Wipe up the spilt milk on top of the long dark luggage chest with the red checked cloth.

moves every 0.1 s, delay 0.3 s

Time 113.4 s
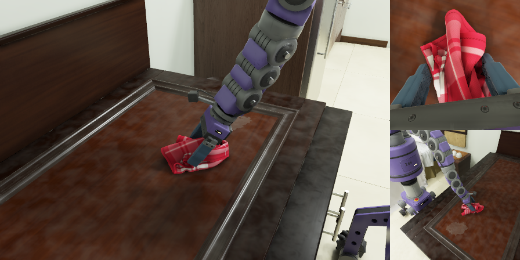C533 R495640439444583496492500600084e552532433

hold
hold
hold
R501497500
hold
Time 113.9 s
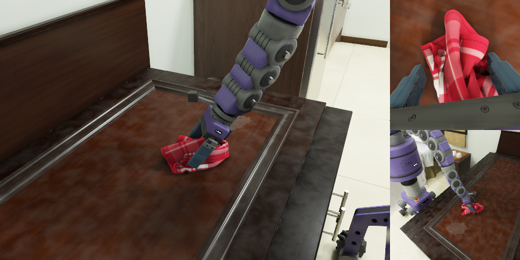C533 R495640439444583496492500600094e552532433

R504492501
R509485501
R513474500
R515466502
R515459501
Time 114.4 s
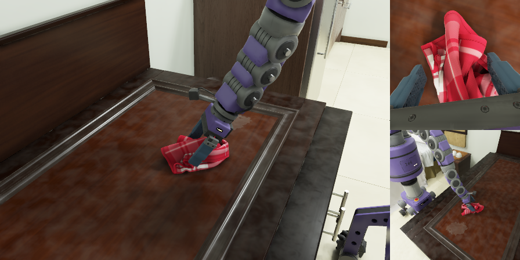C533 R496637440444583496492500600094e552530433

R514455501
R512453500500500499500
R509454501
R507463500e507465512
R504474500e503477508
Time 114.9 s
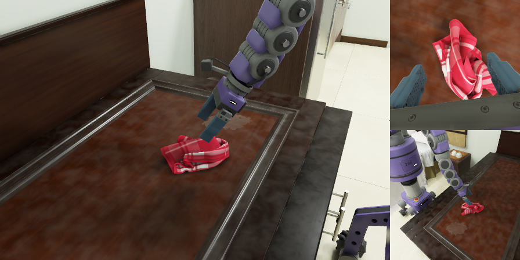C533 R504617440443582496493499600094e556510436

R504486501
hold
hold
hold
hold
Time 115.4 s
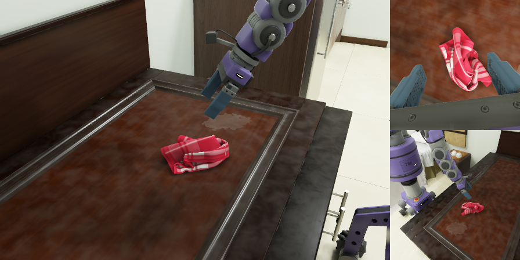C533 R506603440444583496493499600094e562494441

hold
hold
hold
hold
hold
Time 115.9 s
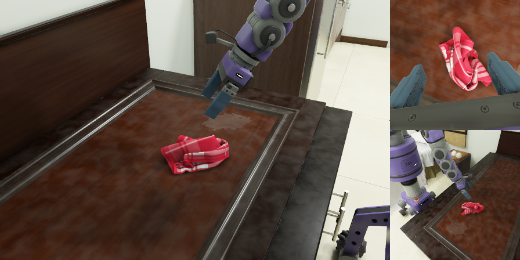C533 R506603440444583496492499600094e562494441

hold
hold
hold
hold
hold
